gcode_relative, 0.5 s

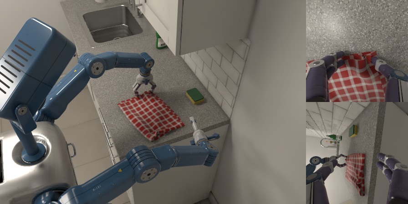R 744 43 1015, 25 87 -42, 14 -46 -88, 96, tips 0 -57 146, 12 56 146, -12 56 147. L 638 449 933, -6 6 -100, 99 -12 -6, 65, tips 0 44 146, 12 -38 147, -12 -38 147. Camera 253 -686 2095, 25 65 -72, 93 -38 -2

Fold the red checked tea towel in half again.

T1 G91 G1 X0.0 Y0.0 Z0.0 A0.0 B0.0 C0.0 S95.4
T2 G91 G1 X3.2 Y-0.8 Z-1.0 A-1.2 B0.1 C-0.4 S48.7
T2 M100 (thumb) 0.0 -8.0 0.0
T2 M100 (index) 0.0 6.8 0.1
T2 M100 (middle) 0.0 6.8 0.1
